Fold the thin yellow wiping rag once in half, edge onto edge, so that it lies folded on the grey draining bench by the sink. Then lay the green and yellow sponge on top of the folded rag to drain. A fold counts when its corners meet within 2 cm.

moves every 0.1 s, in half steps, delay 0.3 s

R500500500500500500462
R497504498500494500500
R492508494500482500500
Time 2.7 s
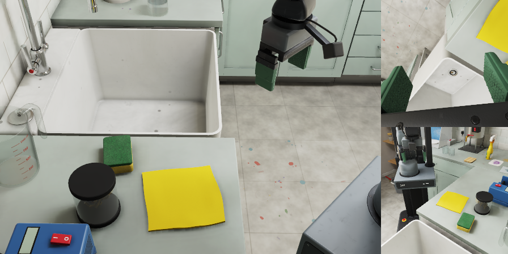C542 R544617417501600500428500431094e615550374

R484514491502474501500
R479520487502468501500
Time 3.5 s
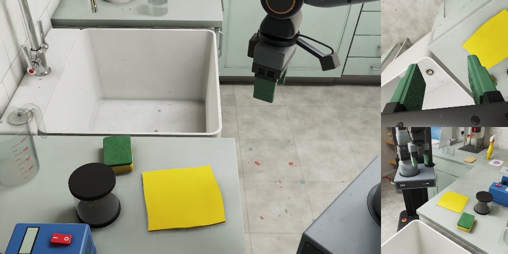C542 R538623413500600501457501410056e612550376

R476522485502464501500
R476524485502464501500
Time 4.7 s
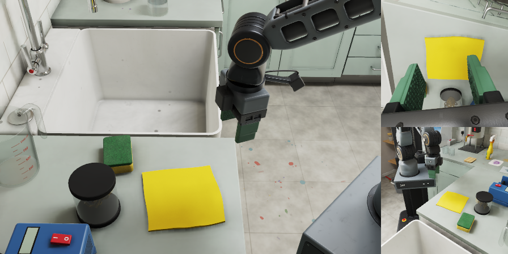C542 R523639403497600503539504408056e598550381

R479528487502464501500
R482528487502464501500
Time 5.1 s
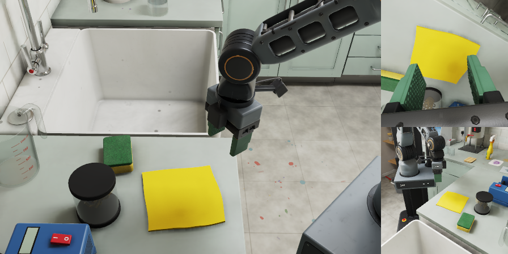C542 R518645399495600502563505422056e593551382

R486532492502464501500
R489534492502464501500
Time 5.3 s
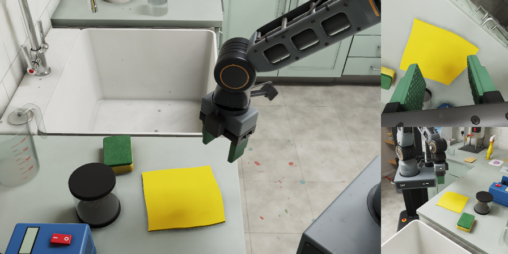C542 R516649398494600502573506432056e590552382

R490534493502464501500
R494534495502464501500
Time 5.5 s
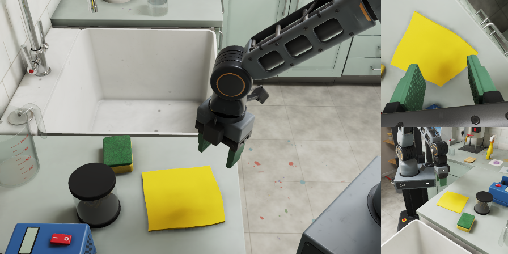C542 R515652397494600502582506443056e587553382

R497536498502464501500
R497536498502464501500
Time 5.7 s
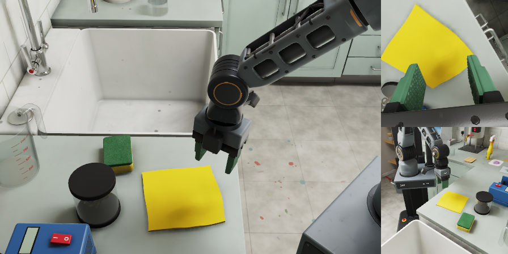C542 R514656396493600501589507455056e584554383

R498536499502464501500
R500536500502464501500
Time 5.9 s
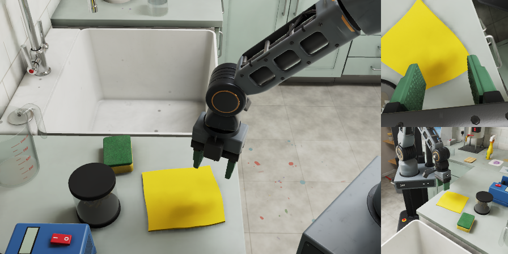C542 R513660396493600501594507468056e581555383

R500532500502468501500
R500526500502472501500
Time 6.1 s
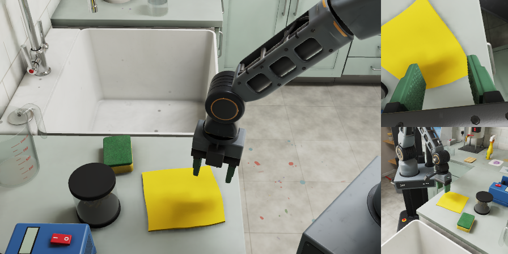C542 R513664395492600500598508482056e579556383

R500518500500474500500
R500512500500476500500
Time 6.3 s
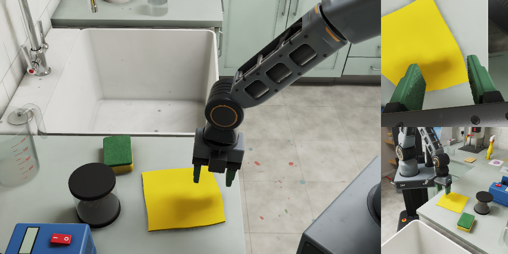C542 R513668395492600500600508495056e576557384

R500506500502482501500
hold
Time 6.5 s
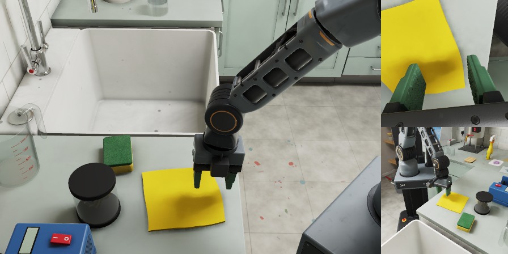C542 R513670395492600499600508505056e574558384

R500500500499498502500
hold
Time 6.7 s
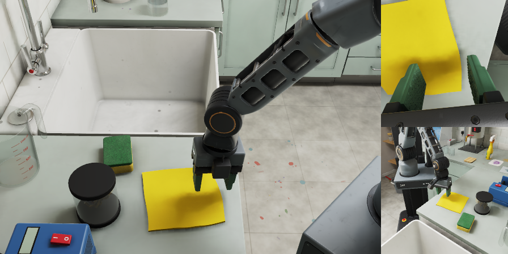C542 R513672395492600499599508514056e573559385

hold
R500502500
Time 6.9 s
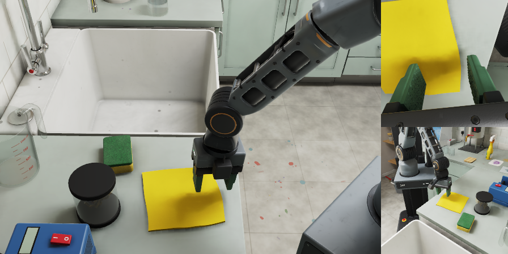C542 R513672395492600499598509516056e573559385

R502514501
R502526501
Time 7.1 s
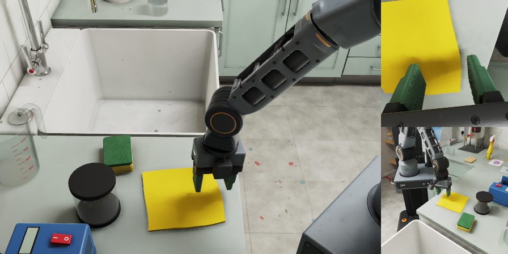C542 R513672395491600498598509516056e573559385

R502530501
R500530500
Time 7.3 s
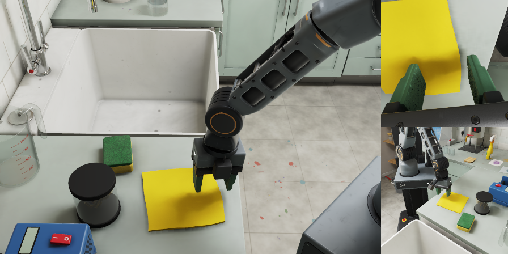C542 R513672395491600498598509516056e573559385

R500522500
R500514500
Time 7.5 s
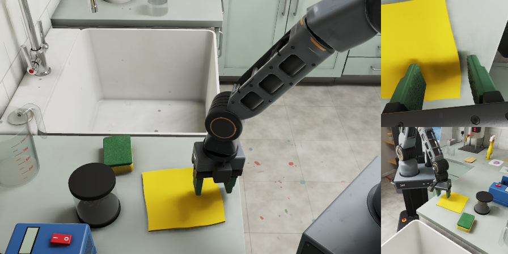C542 R513676395491600498598509516056e571560385

R500510500
R500510500500500500500
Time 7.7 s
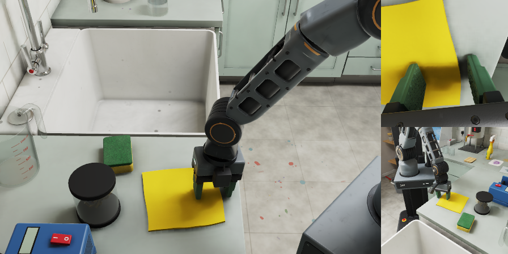C542 R513679395491600498598509516056e569561386

hold
hold
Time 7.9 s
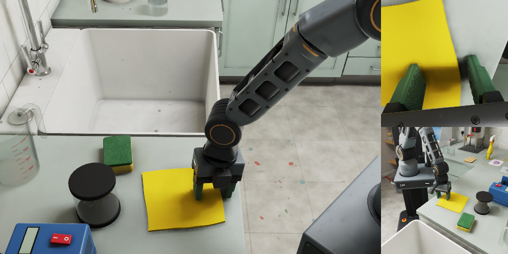C542 R513679395491600498598509516056e568562386

R498508499499500502460
R496506499499500502460
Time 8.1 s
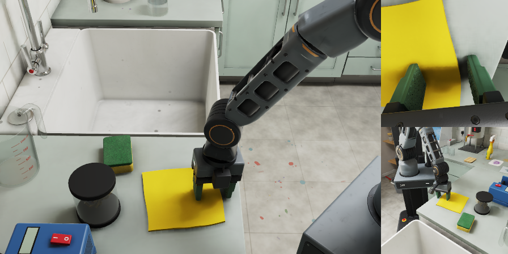C542 R513679395492600499598508516056e568562386

R496506499500500503460
R496506499500500503460
R494504498500500503490
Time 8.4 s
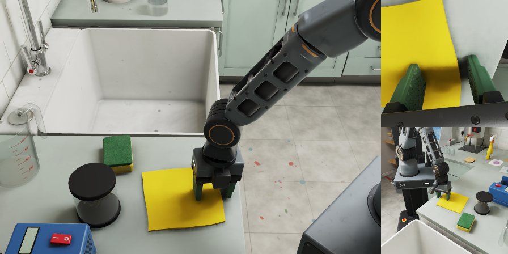C542 R513679395493600498598508516056e568562386

R496504499499502502490
R498504499499502502490
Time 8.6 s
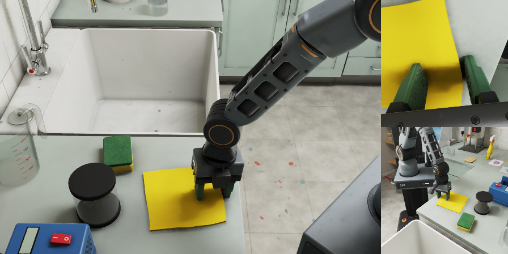C542 R513679396493600499598507516044e568562386

R503504500500500500491
R503504500500500500490
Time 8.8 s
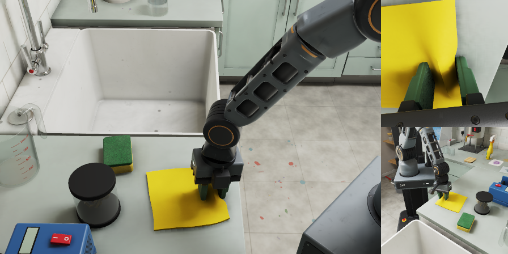C542 R513679395492600499598508516026e568562386

R503504500500500500494
hold
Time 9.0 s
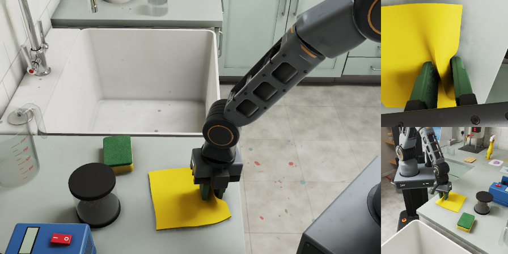C542 R512679395492600499598509516021e568562386

R500502500500500497494
R500492500499500494494
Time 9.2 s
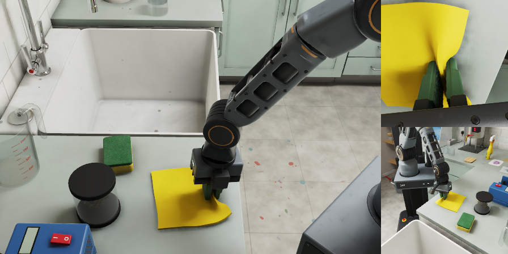C542 R512679395491600499598509516008e568562386

R497480500501500491495
R491468499503500485500
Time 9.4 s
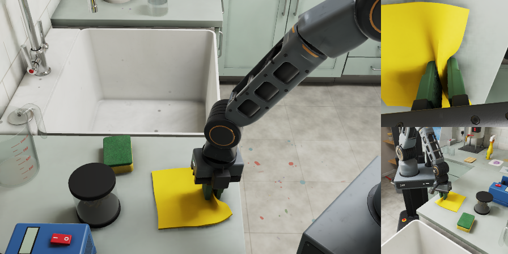C542 R513679395491600499598509516011e568562386

R482464497503500480500
R474468496503500475500
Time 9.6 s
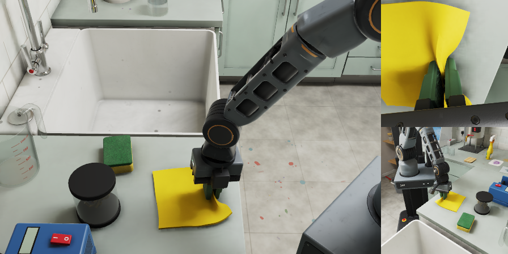C542 R512678395493600498598507516005e568562386

R471472496503500475490
R482484497503500485500
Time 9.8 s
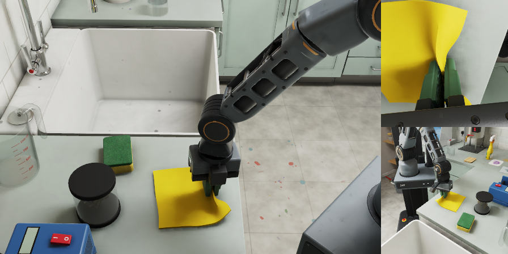C542 R511675395498600500599502516005e569561385

hold
R500500500
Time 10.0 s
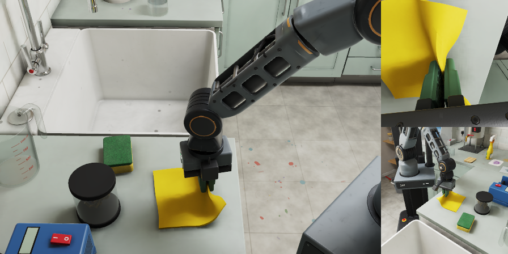C542 R509671395507600501598493516005e566563384

hold
hold
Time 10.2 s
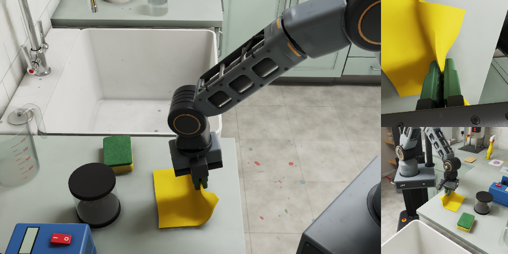C542 R506669394513599502598487516004e564564384

hold
R482498497501502488500
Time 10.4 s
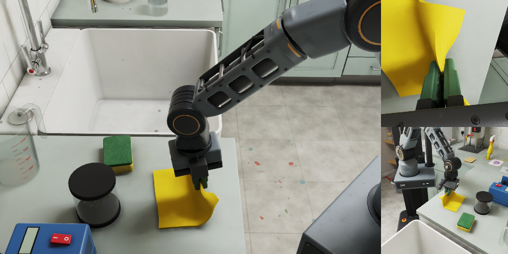C542 R506669394513599502598487516004e564564384

R464498496503506480500
R455508497502506477500
